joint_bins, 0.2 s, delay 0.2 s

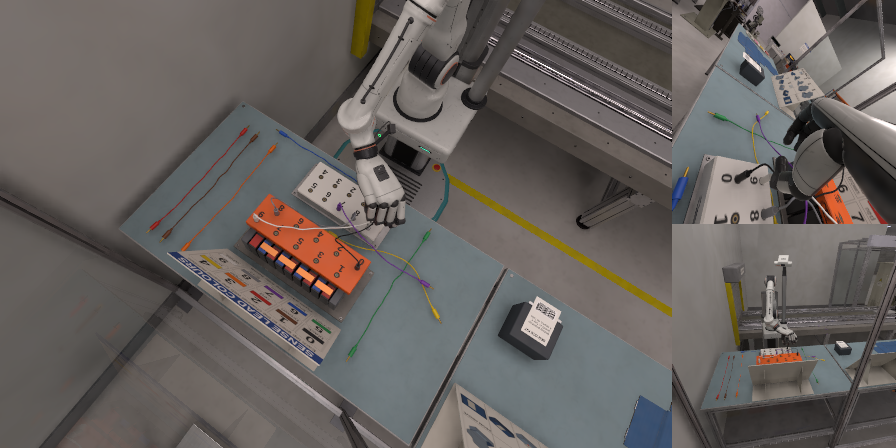R joints 11 3 138 -80 -59 51, 519 113 125, 33 21 -92, 38 86 33, 12, tips 24 43 154, 24 91 157, 9 61 105, -14 57 94, -30 55 84. Torso joints 525. Base. Camera 942 165 1113, -32 -14 -94, -54 84 5

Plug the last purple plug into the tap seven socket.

109 131 127 147 154 152 23 128 128 128 128 128 128 128 128 128 128 128 128 128 128 128 128 128 128 128
